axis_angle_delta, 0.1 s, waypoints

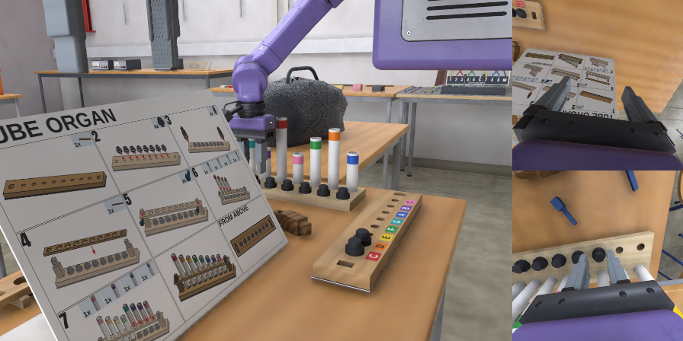R 534 -212 64, 0 0 -100, 100 7 0, 34. L 301 329 327, 0 0 -100, 0 100 0, 94. Base. Camera -26 603 330, 54 -80 -27, -83 -55 -2

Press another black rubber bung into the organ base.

right position: 0.0 0.0 -0.4; rotation: -0.15 -0.99 0.04 0.2
left position: 0.0 0.0 0.0; rotation: 0.68 -0.73 0.02 0.2
base: 0.0 0.0 0.0
